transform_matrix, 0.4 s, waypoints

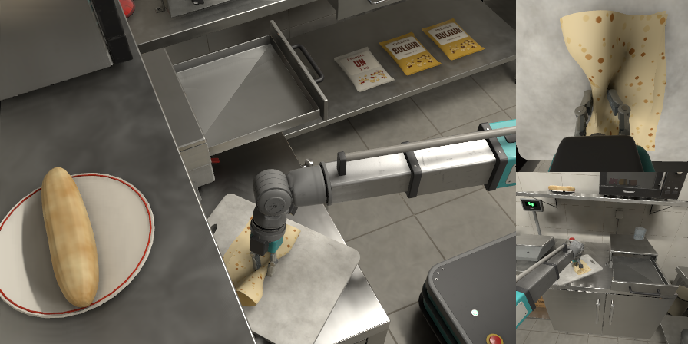R 823 -127 26, 25 21 -95, 63 -77 0, 24. Camera 959 414 1055, -17 -59 -79, -93 36 -8
matrix: 0.733 0.634 0.248 0.823 0.599 -0.773 0.208 -0.127 0.323 -0.004 -0.946 0.026; gripper: 0.024

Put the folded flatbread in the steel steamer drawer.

matrix: 0.732 0.635 0.247 0.830 0.598 -0.772 0.214 -0.135 0.326 -0.009 -0.945 0.026; gripper: 0.008
